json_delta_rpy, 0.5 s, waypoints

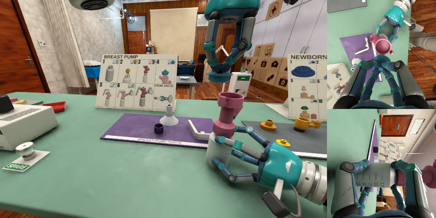R 437 80 56, 18 98 -5, 70 -9 71, 64, tips 0 -43 122, 35 0 123, 0 35 123, -41 0 122. L 433 115 235, 0 1 -100, -44 -90 0, 6, tips 0 9 122, 10 0 122, 0 -11 122, -10 0 122. Base. Head 36 23. Camera 152 54 255, 75 54 -39, 58 -81 0

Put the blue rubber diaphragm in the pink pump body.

{"right": {"position": {"x": -0.3, "y": 0.0, "z": -1.0}, "rotation": {"roll": 0.1, "pitch": 0.1, "yaw": 0.0}, "grip": 0.39, "thumb": {"thumb_x": 0.0, "thumb_y": 13.5, "thumb_z": -2.1}, "index": {"index_x": -23.0, "index_y": 7.0, "index_z": -7.0}, "middle": {"middle_x": 8.0, "middle_y": -23.0, "middle_z": -8.1}, "ring": {"ring_x": 19.0, "ring_y": 8.0, "ring_z": -4.0}}, "left": {"position": {"x": 4.2, "y": -27.7, "z": -13.3}, "rotation": {"roll": 0.0, "pitch": -0.1, "yaw": 0.3}, "grip": 0.00, "thumb": {"thumb_x": 0.0, "thumb_y": -11.7, "thumb_z": -7.1}, "index": {"index_x": -15.9, "index_y": 0.0, "index_z": -9.1}, "middle": {"middle_x": 0.0, "middle_y": 16.9, "middle_z": -10.8}, "ring": {"ring_x": 15.7, "ring_y": 0.0, "ring_z": -9.7}}, "head": {"pan": -0.1, "tilt": 0.0}}
